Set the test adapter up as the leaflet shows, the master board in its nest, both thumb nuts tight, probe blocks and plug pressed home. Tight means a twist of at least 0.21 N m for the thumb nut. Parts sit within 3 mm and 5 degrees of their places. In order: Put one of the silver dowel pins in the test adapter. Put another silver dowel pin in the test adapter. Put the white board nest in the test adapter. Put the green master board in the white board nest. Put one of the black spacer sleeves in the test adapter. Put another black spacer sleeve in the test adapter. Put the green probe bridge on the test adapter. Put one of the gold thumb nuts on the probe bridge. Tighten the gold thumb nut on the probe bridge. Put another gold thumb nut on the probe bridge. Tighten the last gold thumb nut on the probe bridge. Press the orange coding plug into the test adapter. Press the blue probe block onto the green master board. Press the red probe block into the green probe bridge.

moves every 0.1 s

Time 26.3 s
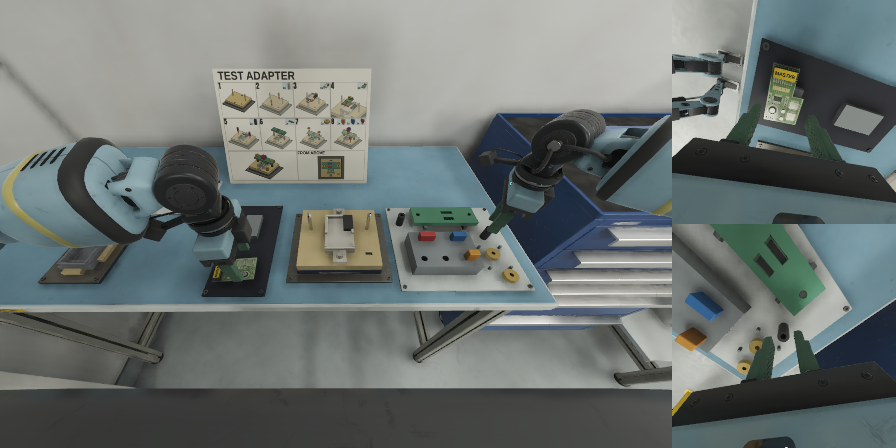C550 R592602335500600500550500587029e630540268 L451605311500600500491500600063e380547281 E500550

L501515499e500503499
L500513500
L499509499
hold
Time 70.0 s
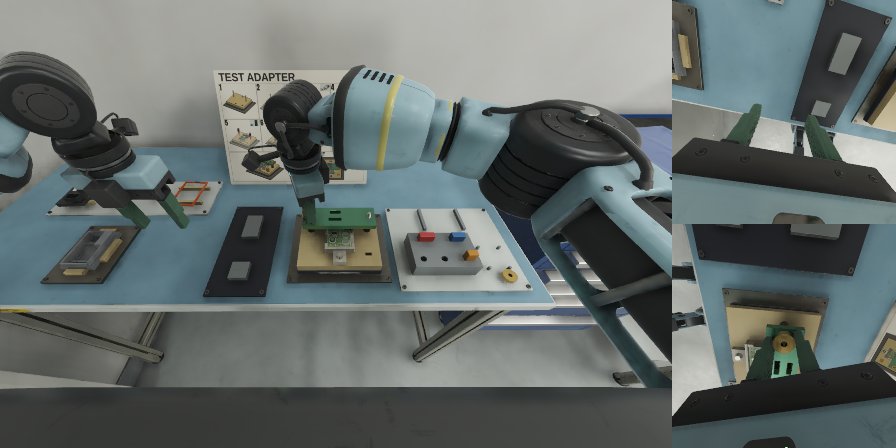C550 R486592335500600500478500598029e556536302 L421580318499600500600501501062e367539265 E500550

R501500500500556500500e499495500
R501500500500556500500e499494500
R501500500500556500500e499495500
R501500500500556500500
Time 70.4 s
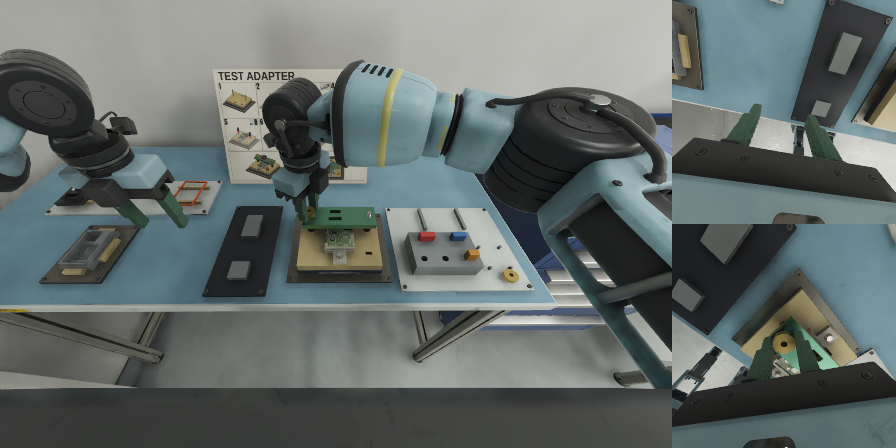C550 R486591334500600500559500580029e555533302 L422580317500600500600500501062e367539265 E500550

R501500500500555500500
R501500500500556500500
R501500500500556500500
R501500500500556500500
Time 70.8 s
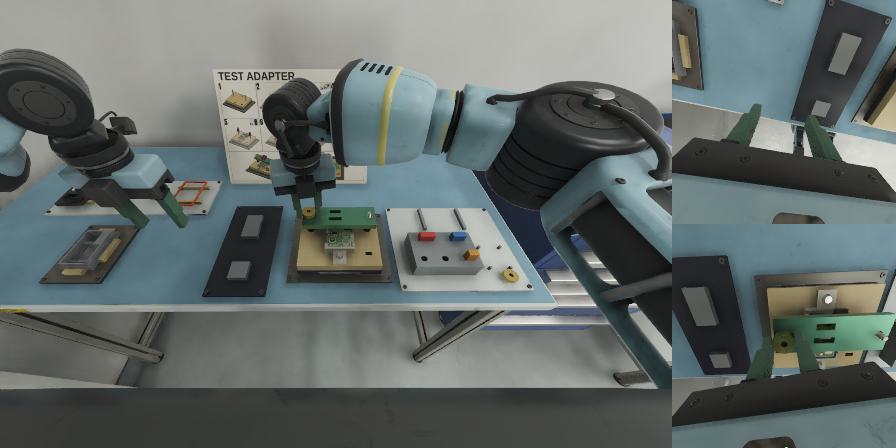C550 R486592334500600500600500508029e555532302 L421580318499600500600501501062e367539265 E500550

R501500500500556500500
R501500500500556500500
R500500500500556500500e498493499
R500500500500555500500e497492499
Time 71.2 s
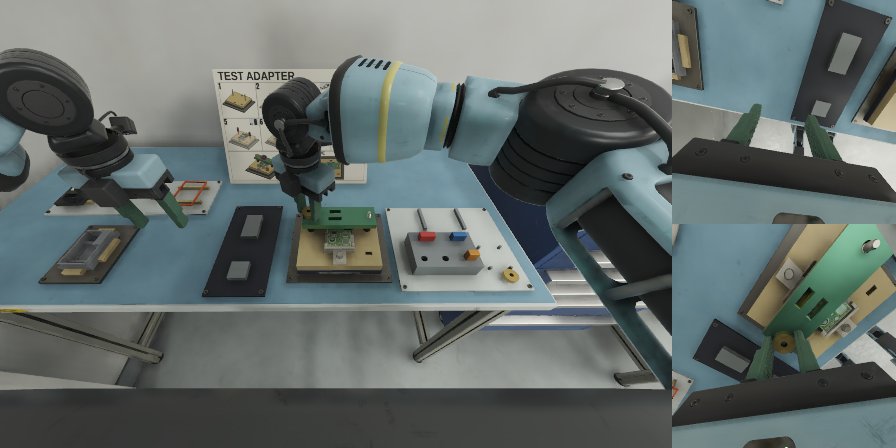C550 R485591334500600500572500431029e555530301 L421579317499600500600501501062e367538265 E500550

R500500500500556500500
R500500500500556500500
R500500500500556500500
R500500500500544500500
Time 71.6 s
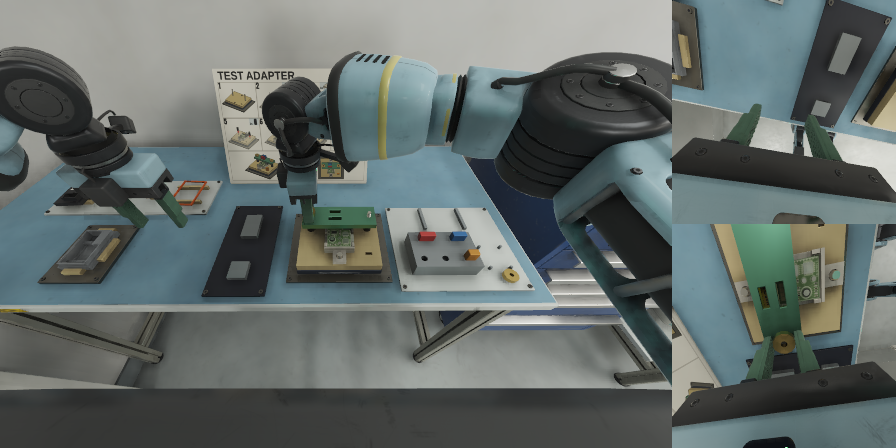C550 R485591334500600500498500400029e554527301 L421579317499600500600501501062e367539265 E500550

R500500500500521500500
hold
hold
R500500500500499500515
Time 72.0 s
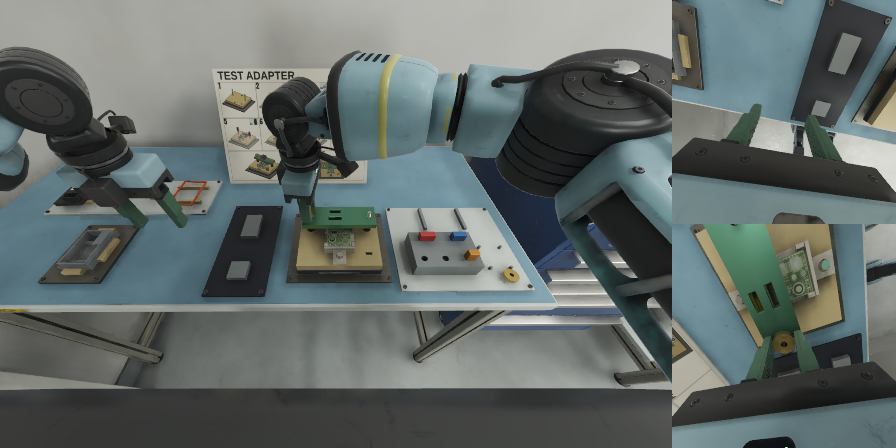C550 R485591334500600500488500401029e554526301 L421579317499600500600501501062e367538265 E500550

R500500500500500500508
R500500500500500500500
hold
R500500501500496500500
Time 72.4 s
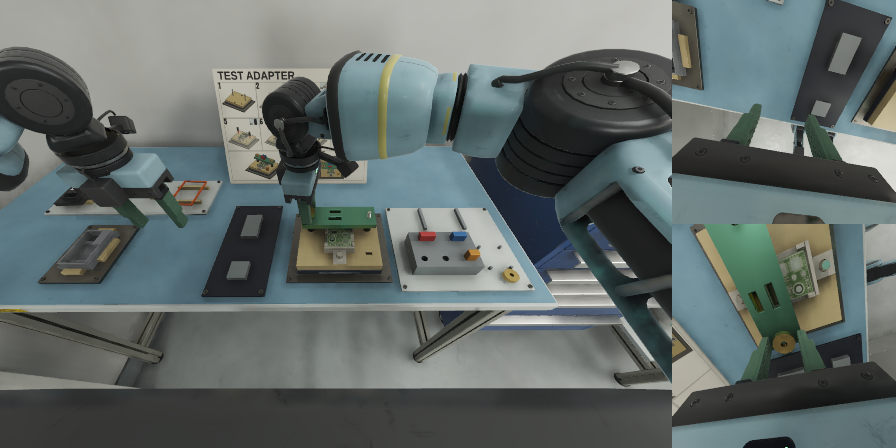C550 R485591334500600500489500401037e554526301 L421579317499600500600501501062e367539265 E500550

R500500501500477500500
R500500500500456500500
R500500500500446500500
R501500500500444500500
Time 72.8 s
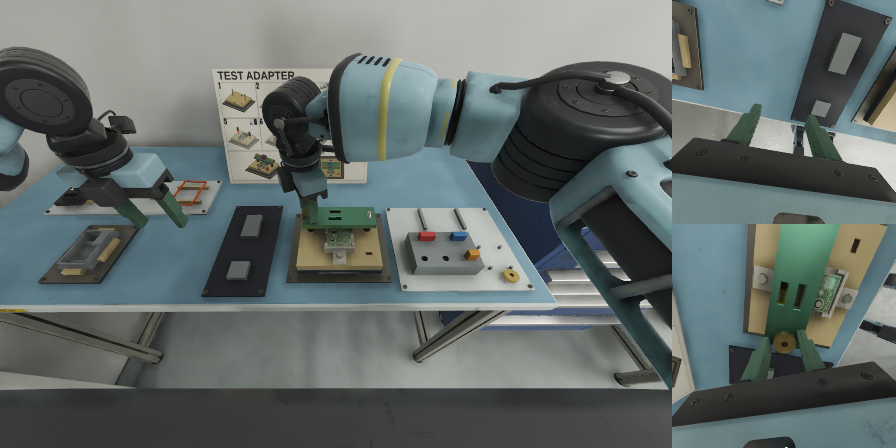C550 R485591334500600500552500414037e554528301 L421579317499600500600501501062e367538265 E500550

R500501499500445500500
R500501499500445500500
R500500500500445500500
R500500500500444500500
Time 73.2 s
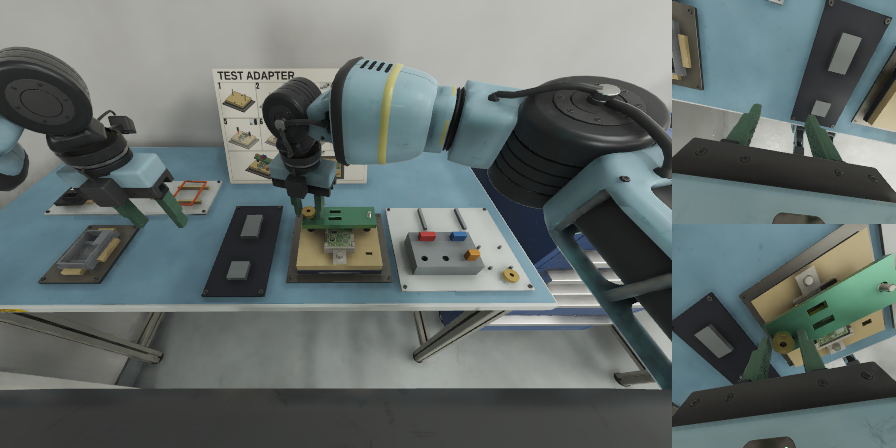C550 R486591334500600500598500482037e555531302 L421579317499600500600501501062e367539265 E500550

R499500500500444500500e499501500
R499500500500444500500
R500499500500445500500
R501500500500445500500
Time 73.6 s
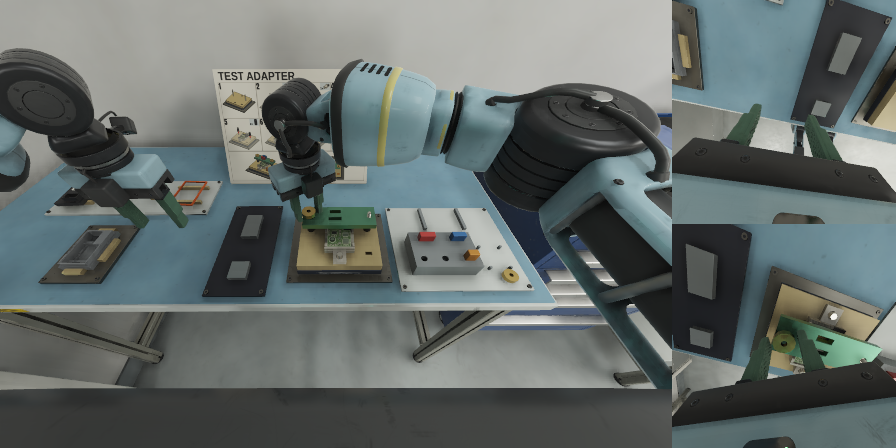C550 R486591334501600500579500561037e555533302 L421580317499600500600501501062e367539265 E500550

R500500501500444500500
R500500500499444500500
R500500500500445500500
R500500500500445501500
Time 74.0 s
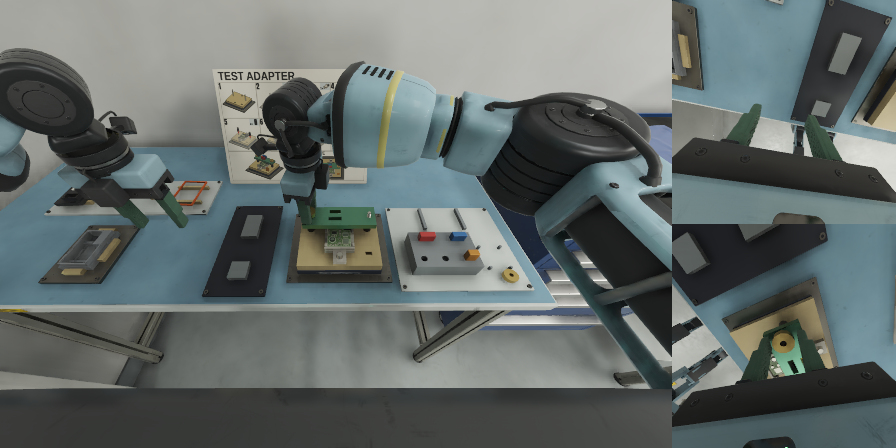C550 R486591335500600500506500600037e555534302 L421580317499600500600501501062e367539265 E500550

R500500500500444500500
R500500500500445500500
R500500500500444500500
R500500500500444500500
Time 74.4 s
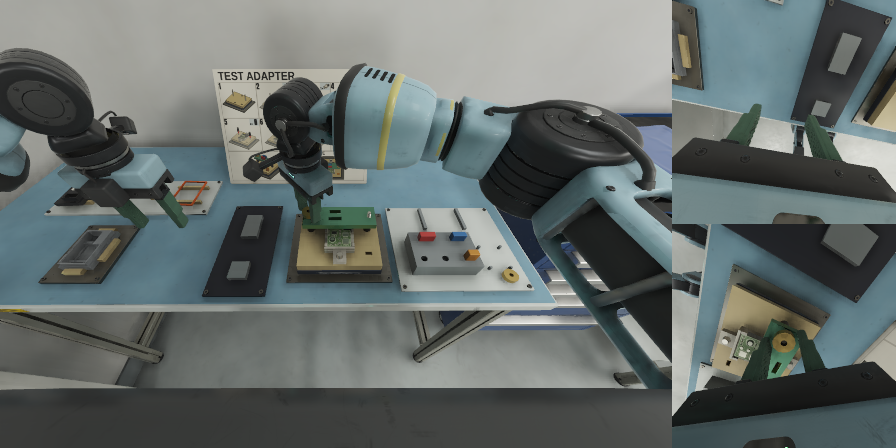C550 R486591335500600500429500570037e556536302 L421580317499600500600501501062e367539265 E500550

R500500500500445500500
R500500500500445500500
R500500500500445500500e499499500
R500500500500445500500
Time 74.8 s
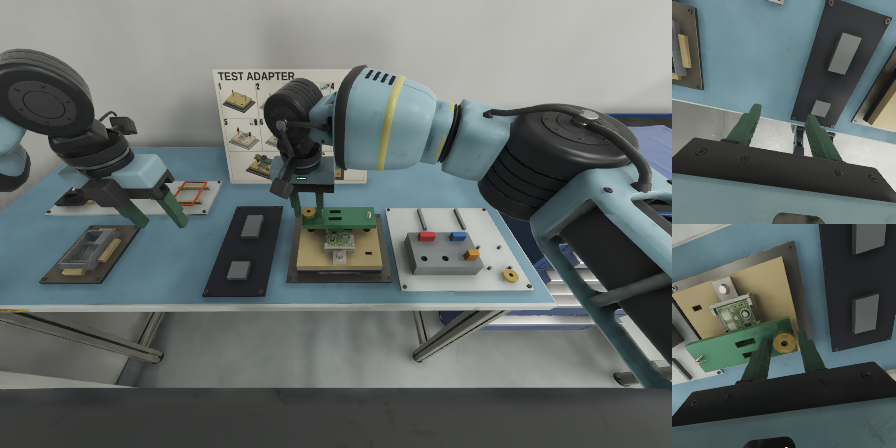C550 R485592335500600500400500494037e556537302 L421580318499600500600501501062e367539265 E500550

R500500500500445500500
R500501500500449499463
R500500500500468500500
R501500500500489500500
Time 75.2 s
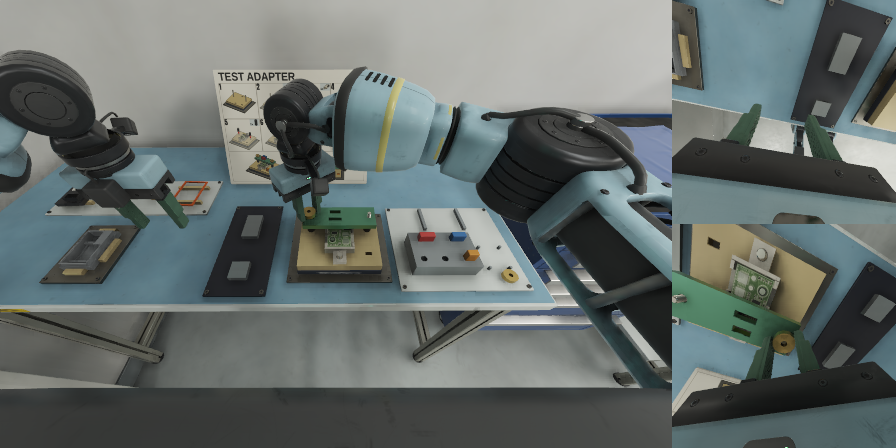C550 R485592335500600500421500439029e556538303 L422580318499600500600501501062e367539265 E500550

hold
R501500500500504500500
R501500500500524500500
R501500500500545499500
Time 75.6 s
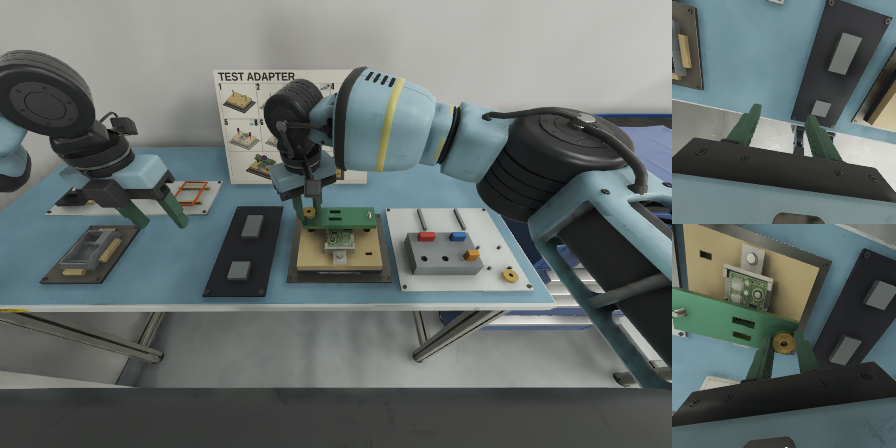C550 R485592335500600500409500459029e556538303 L421580318499600500600501501062e367539265 E500550

R501500500500554499500
R501500500500556500500
R501500500500555500500
R500500500500555500500e499495500
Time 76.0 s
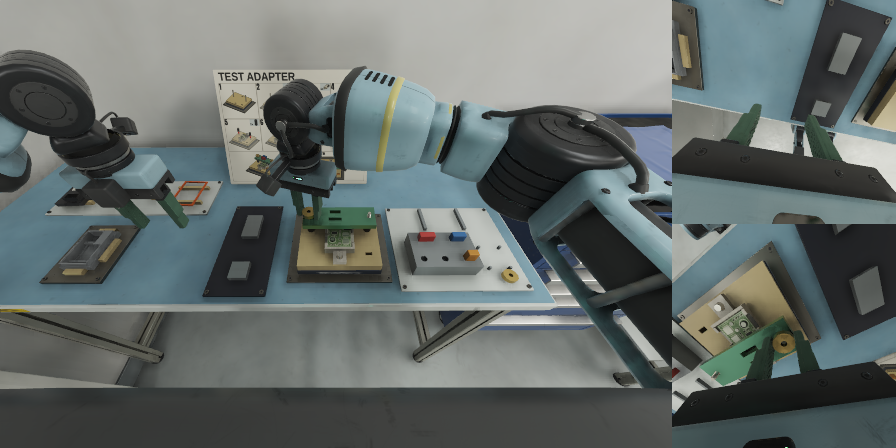C550 R485592335500600500409500541029e556537302 L421580318499600500600501501062e367539265 E500550

R500500500500556500500e499494500
R500500500500556500500
R500500500500556500500
R500500500500555500500
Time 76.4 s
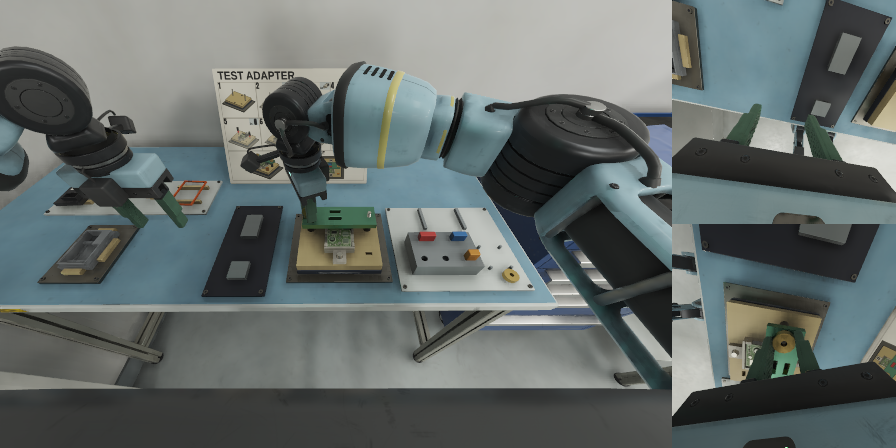C550 R486591334500600500470500595029e556535302 L421579317499600500600501501062e367538265 E500550

R500500500500555500500
R501500500500556500500
R501500500500556500500
R500500500500556500500
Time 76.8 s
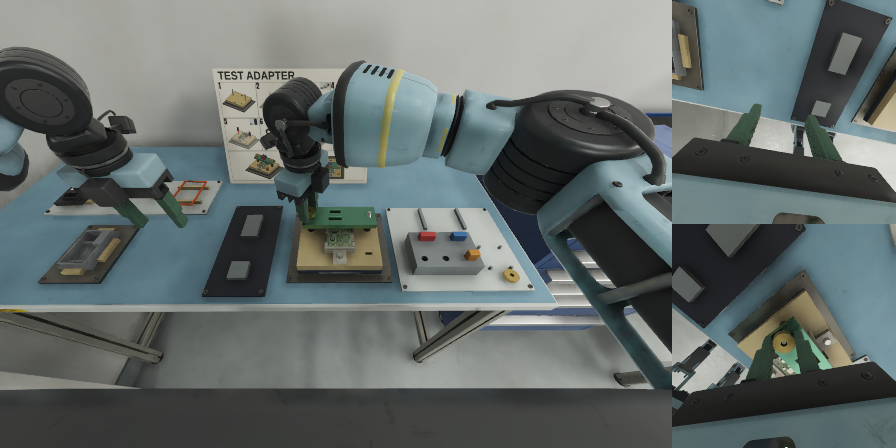C550 R486591334500600500552500586029e556534302 L421579317499600500600501501062e367539265 E500550

R500500500500555500500
R500500500500555500500
R500500500500555500500e499493499
R501500500500556500500
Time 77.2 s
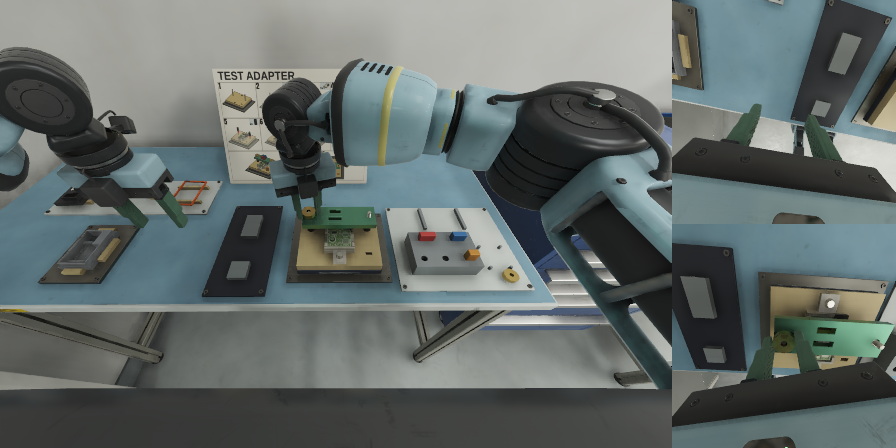C550 R486592334500600500598500519029e555532302 L421579317499600500600501501062e367539265 E500550

R501500500500556500500
R501500500500556500500
R501500500500555500500
R501500500500555500500
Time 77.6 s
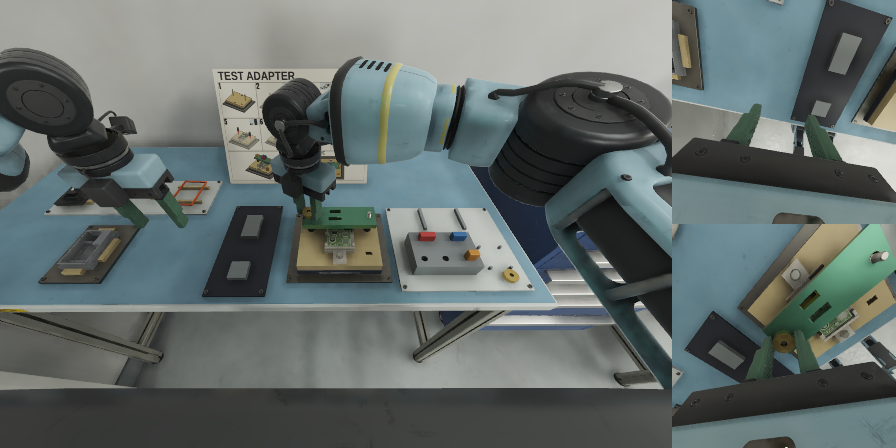C550 R485592334500600500579500439029e555530302 L421580317499600500600501501062e367539265 E500550

R501500501500556500500
R500500501500555500500
R500500500500555500500
R500500500500552500500e498490498
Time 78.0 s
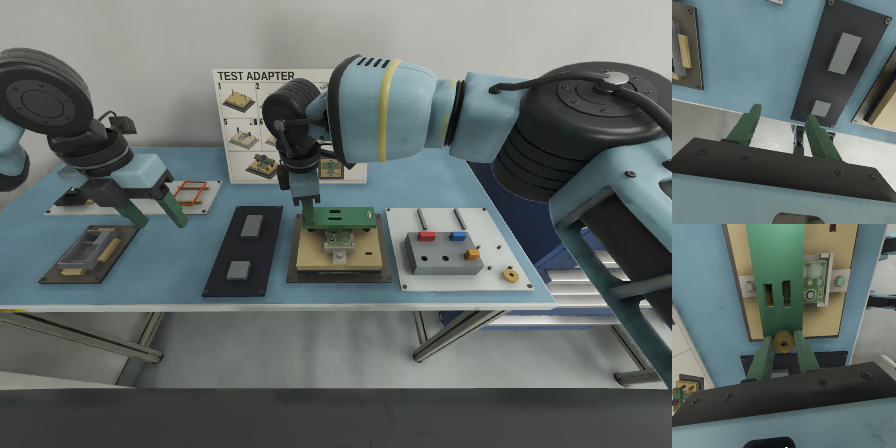C550 R485592334500600500507500400029e554529301 L421579317499600500600501501062e367539265 E500550

R500500500500532500500e498493499
R500500500500511500500 Le500499500
hold
hold
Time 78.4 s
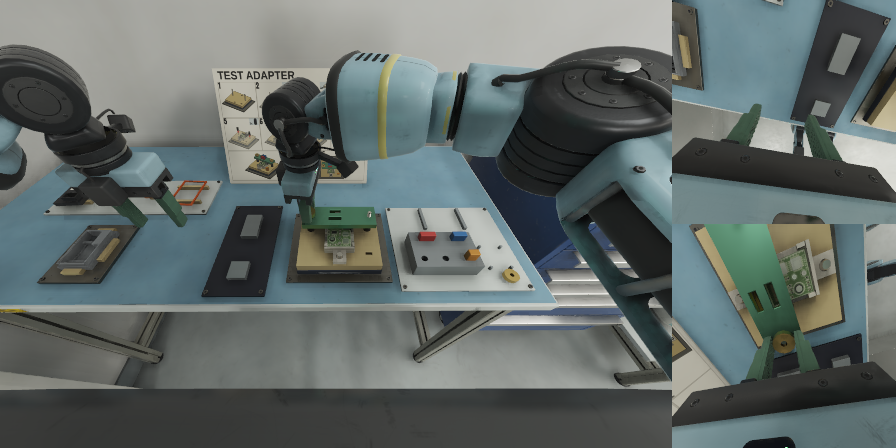C550 R485591334500600500488500401029e554526301 L421579317499600500600501501062e367538265 E500550

R500500500500500500514
R500500500500500500508
hold
hold
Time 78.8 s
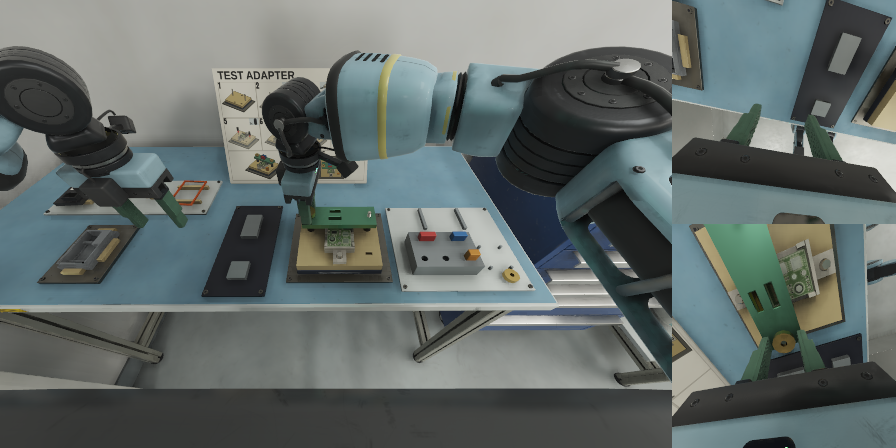C550 R485591334500600500488500401037e554526301 L421579317499600500600501501062e367538265 E500550

R500500500500496500500
R500500500500476500500
R501500500500455500500
R501500500500446500500
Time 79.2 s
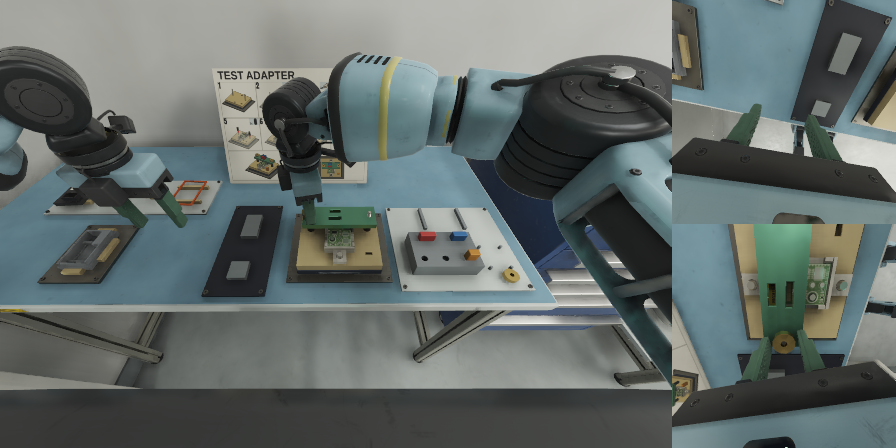C550 R485591334500600500533500406037e554527301 L421579317499600500600501501062e367538265 E500550

R500500500500445500500
R500500500500445500500
R500500500500445500500
R499500500500444500500
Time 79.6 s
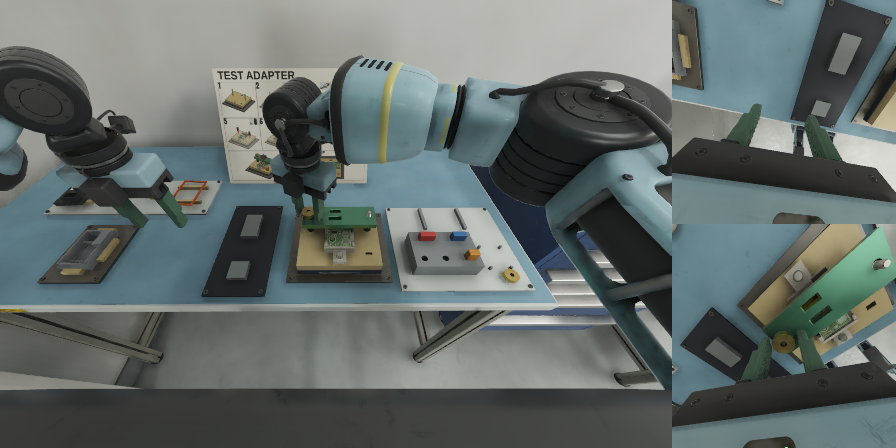C550 R486591334500600500593500462037e555530301 L421579317499600500600501501062e367538265 E500550

R499500500500444500500
R500500500500445500500
R500500500500445500500
R500500500500445500500
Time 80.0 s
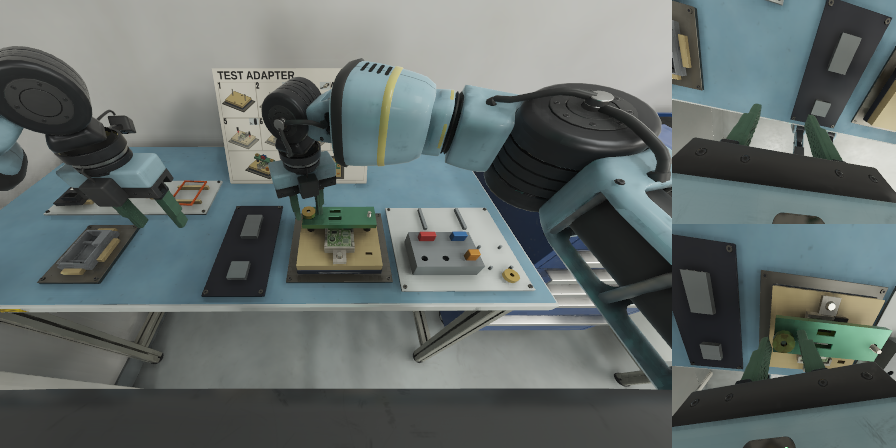C550 R486591334501600500590500544037e555532302 L421579317499600500600501501062e367538265 E500550

R500500500500444501500
R500500500500444501500
R500501500500445500500e499500500
R500500501500444500500
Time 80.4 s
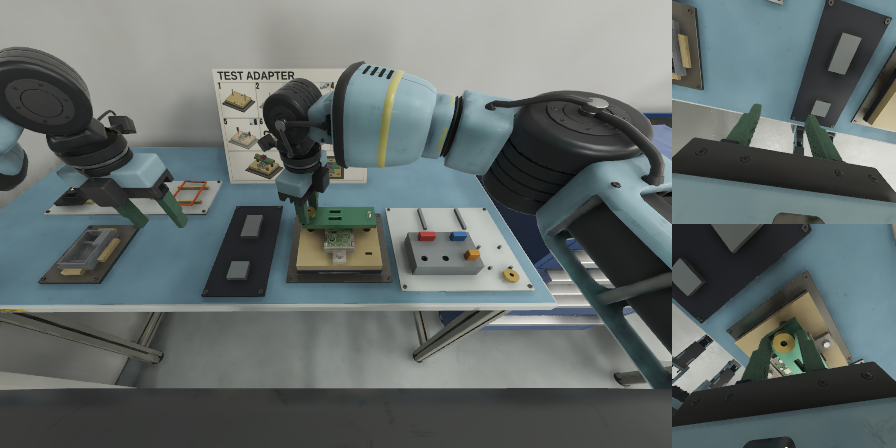C550 R486592334500600500526500596037e555534302 L421579317499600500600501501062e367538265 E500550

R500499501500444500500
R501500500500445500500
R500500499500445500500
R500501499500445500500
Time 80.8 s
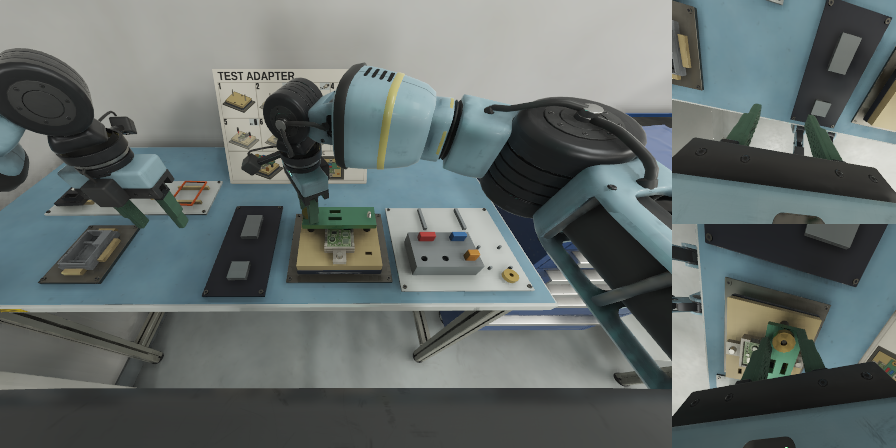C550 R486592335500600500445500584037e556535302 L421580317499600500600501501062e367538265 E500550

R500500500500445500500
R500500501500444500500
R500500500500444500500
R500500500500445500500
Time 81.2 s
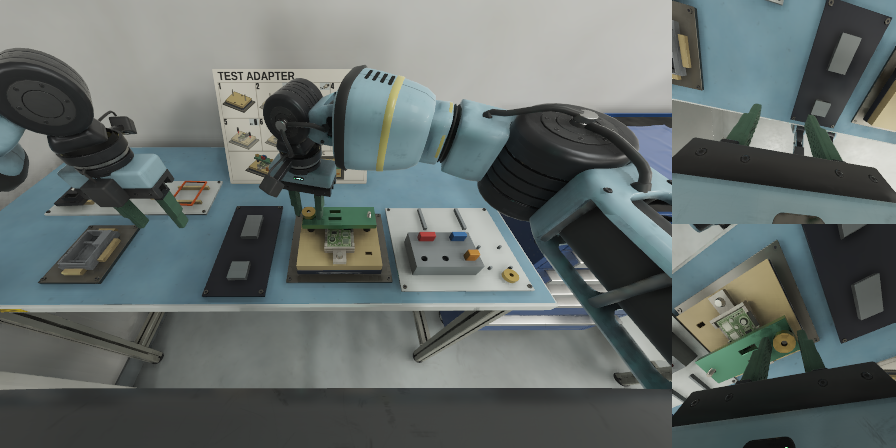C550 R485592335500600500401500514037e556537302 L421580317499600500600501501062e367538265 E500550

R500500500500445500500
R500500500500445500500
R500500500500448500463
R500500500500468500500
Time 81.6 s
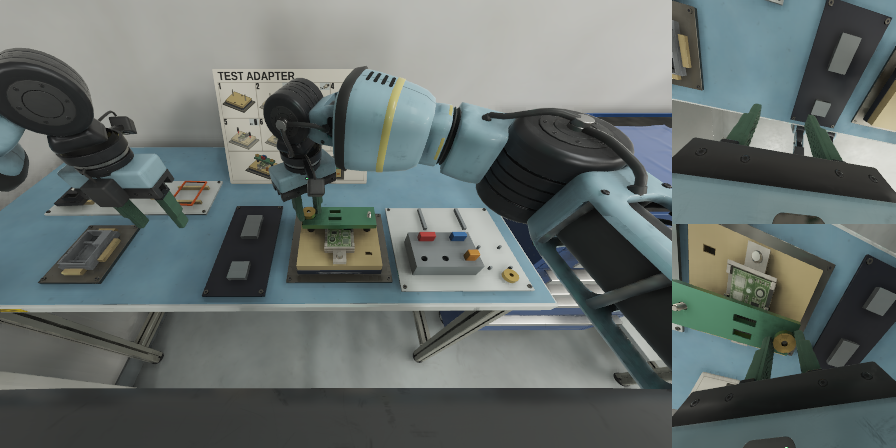C550 R485592334500600500419500441029e556538302 L421580317499600500600501501062e367538265 E500550

hold
hold
R501500501500504500500
R501500500500523499500
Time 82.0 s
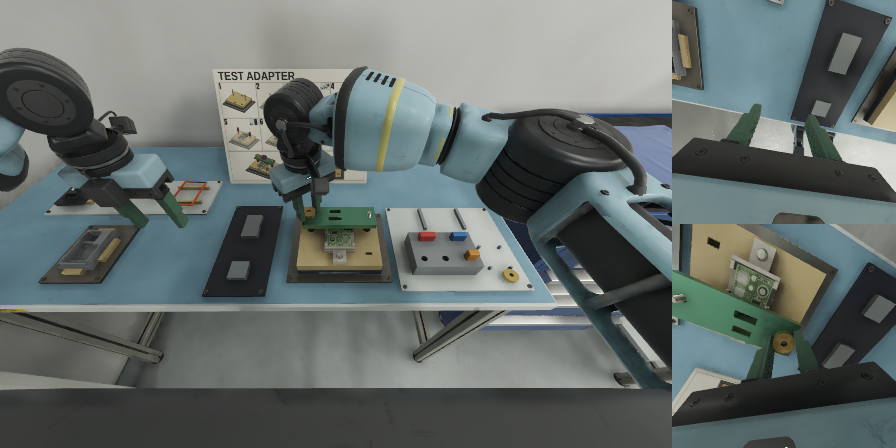C550 R485592335500600500418500443029e556538303 L421580317499600500600501501062e367538265 E500550

R500500500500545499500e499495499
R500500501500554500500e500494499
R500500501500555500500
R501500501500556500500
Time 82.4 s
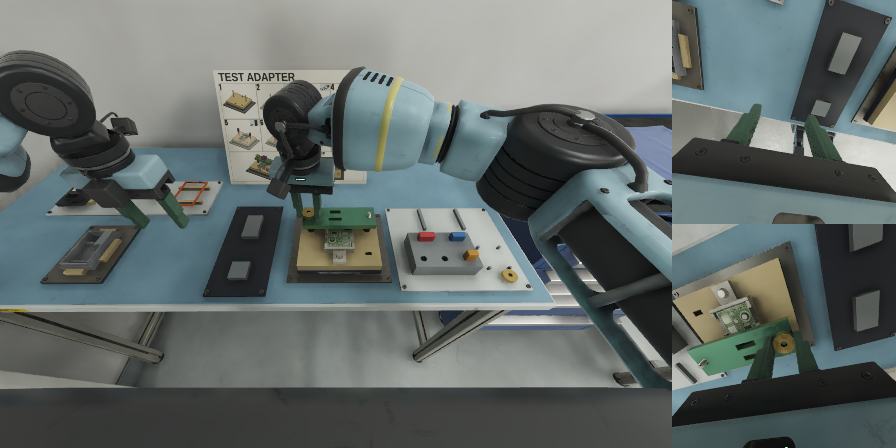C550 R485592335500600500402500520027e555537303 L421580318499600500600501501062e367538265 E500550

R501500500500556500500
R501500500500556500500
R501500500500555500500
R501500500500555499500
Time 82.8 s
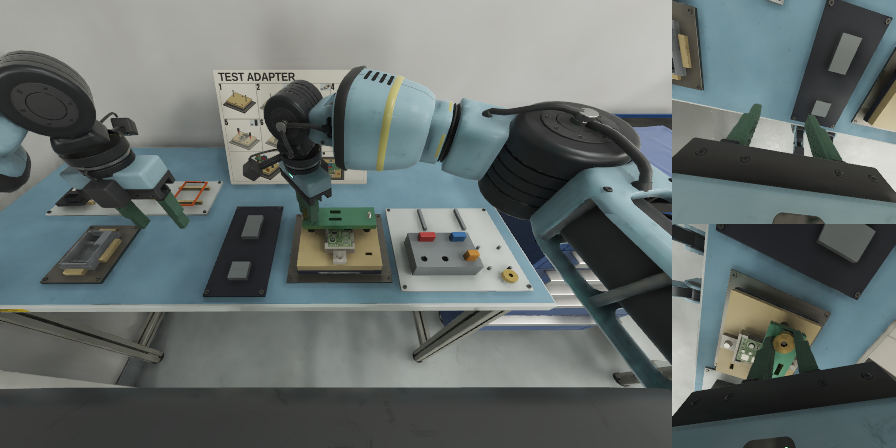C550 R485592335500600500450500587027e556536302 L421580318499600500600501501062e367538265 E500550

R501500500500556499500
R501500500500556499500
R501500500500556499500
R501500500500555499500e500493499
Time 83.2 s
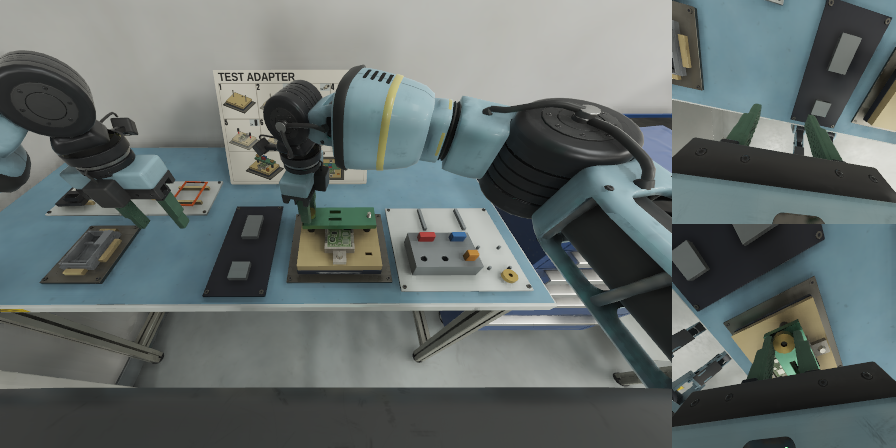C550 R485592335500600500532500595027e556536302 L421580318499600500600501501062e367538265 E500550

R501500500500556499500
R501500500500556499500
R501500500500555500500
R501500500500555500500
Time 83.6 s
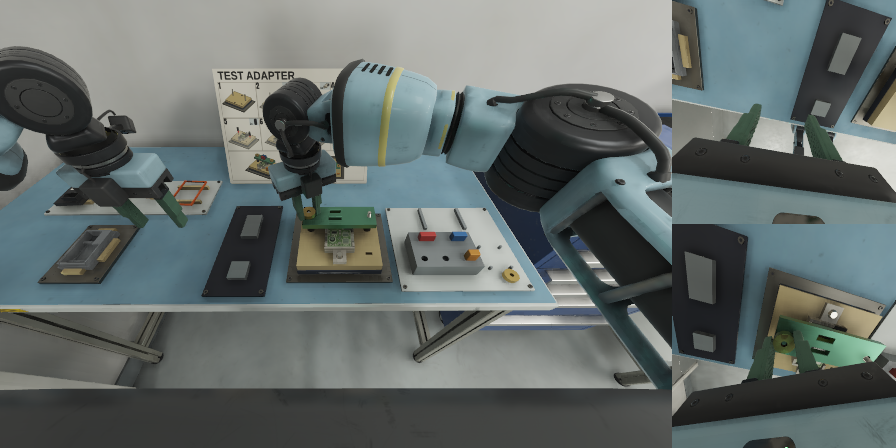C550 R486592334500600500592500539027e555533302 L422579317500600500600500501062e367538265 E500550

R501500500500556500500
R500500500500556500500
R500500500500555500500
R500500500500556500500
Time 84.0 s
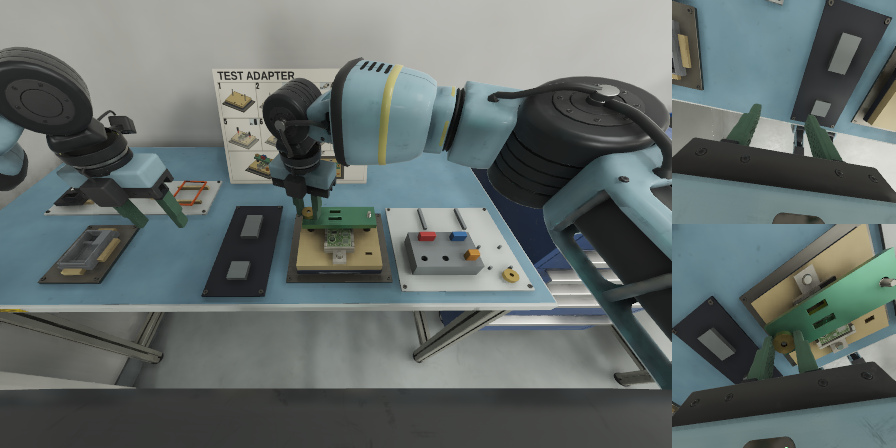C550 R485592334500600500590500457027e555531302 L421579317499600500600501501062e367538265 E500550

R500500500500556500500
R500500500500556500500e498494499
R500501500500555500500e499492498
R500501500500555500500
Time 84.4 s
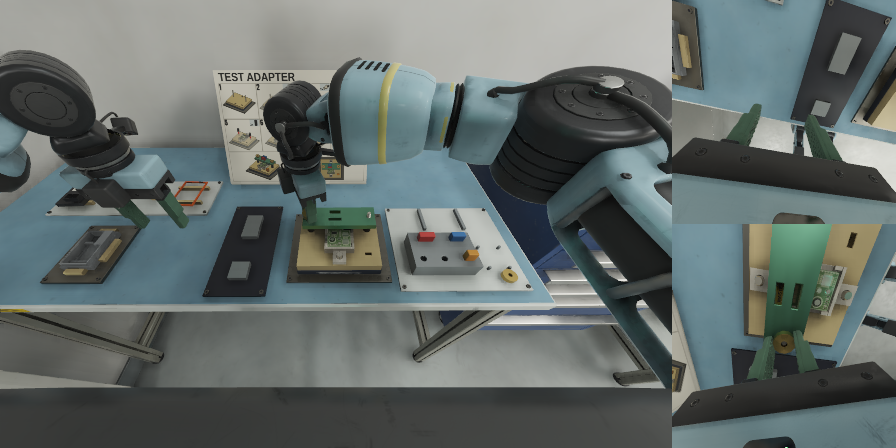C550 R485593335500600500528500404027e555530302 L421580318499600500600501501062e367538265 E500550

R500500500500552500500
R500500500500533500500
hold
hold
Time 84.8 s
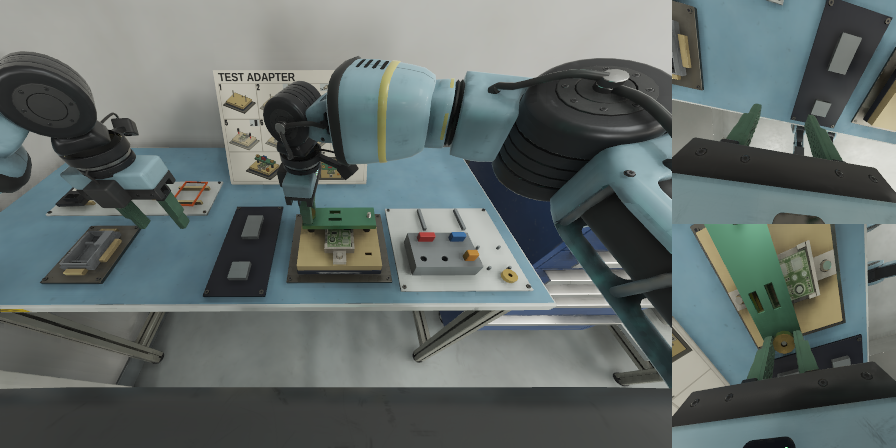C550 R485593335500600500488500401027e554528301 L421580318499600500600501501062e367538265 E500550

hold
R500500501500500500515
R500500500500500500510
hold
hold
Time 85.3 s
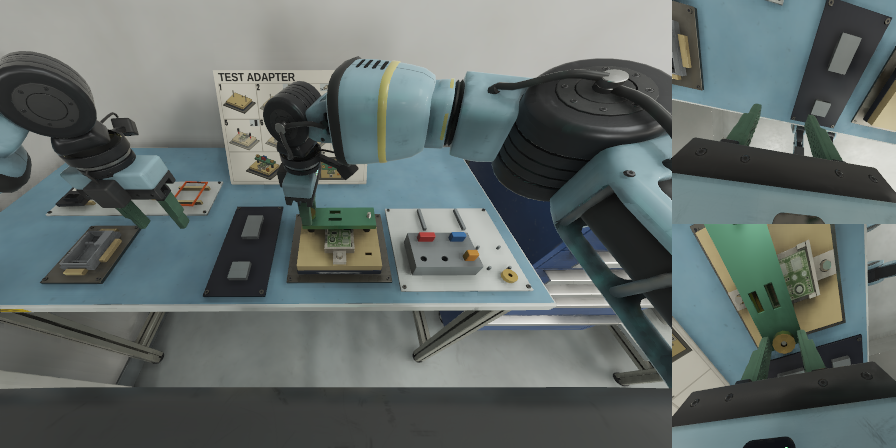C550 R485593335500600500488500401037e554528301 L421580318499600500600501501062e367538265 E500550

R500500501500487500500
R500500501500465500500
R500500500500450500500
R500500499500445500500
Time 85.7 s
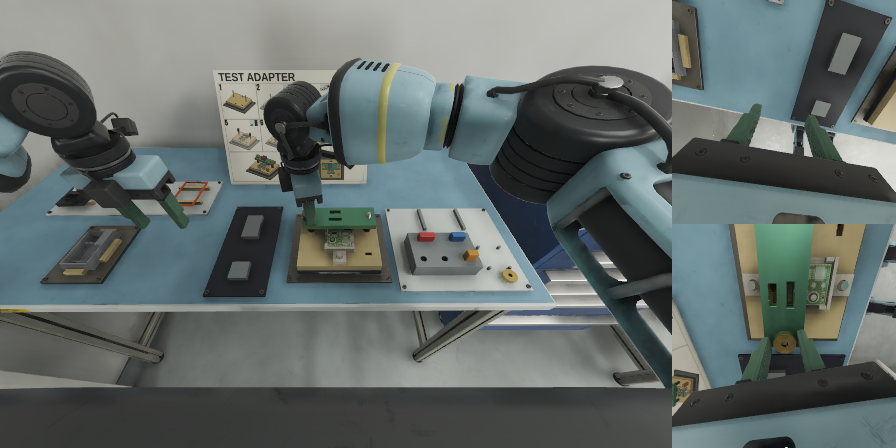C550 R485593335500600500533500406037e555530302 L421580318499600500600501501062e367538265 E500550

R500500500500445500500
R500500500500445500500
R500500500500444500500
R500500500500445500500
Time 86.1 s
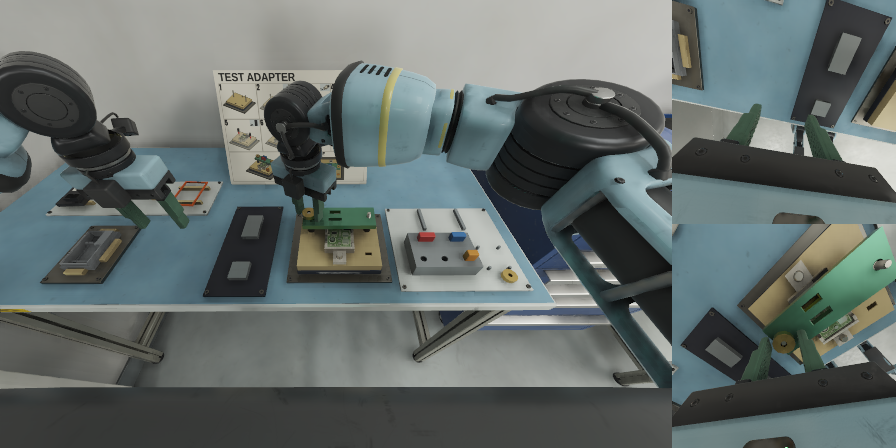C550 R486593335500600500593500462037e555532302 L421580318499600500600501501062e367538265 E500550

R500500500500445500500
R500500500500444500500
R500500499500444500500
R499500500500444500500
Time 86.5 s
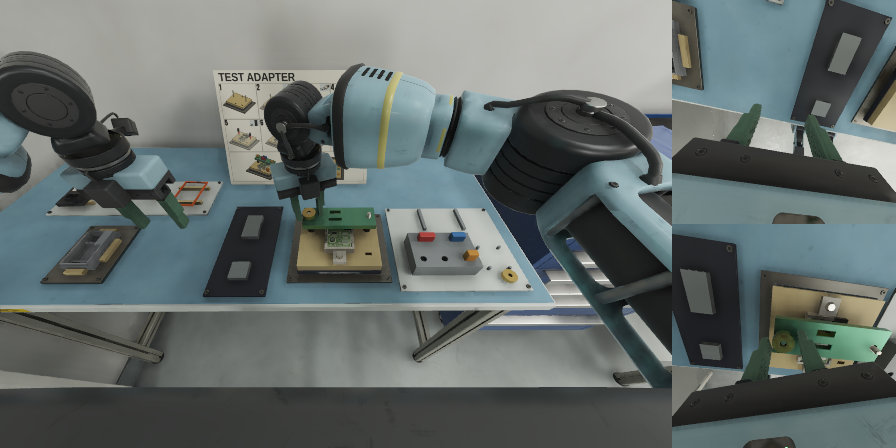C550 R486593335500600500589500545037e555534302 L421580318499600500600501501062e367538265 E500550

R499500500500445500500
R500501500500445500500
R500501500500445500500
R500500500500444500500
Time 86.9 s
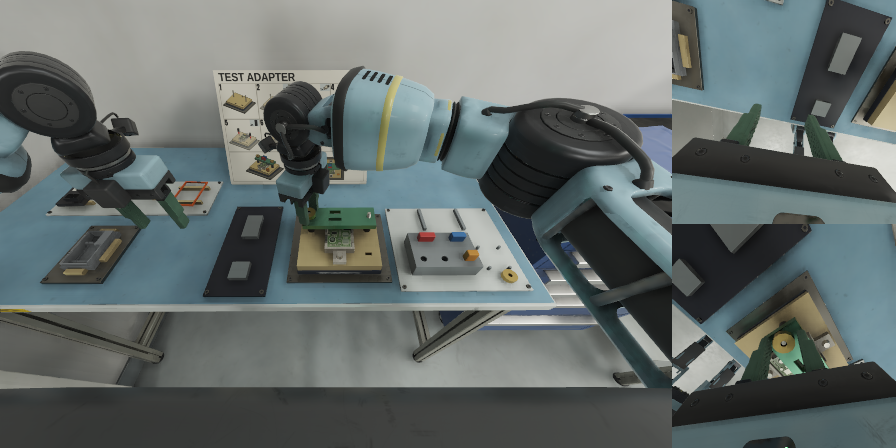C550 R486593335500600500527500596037e555536302 L421580318499600500600501501062e367538265 E500550

R500499500500444500500
R500500500500444500500
R500500500500445500500
R500500500500445500500
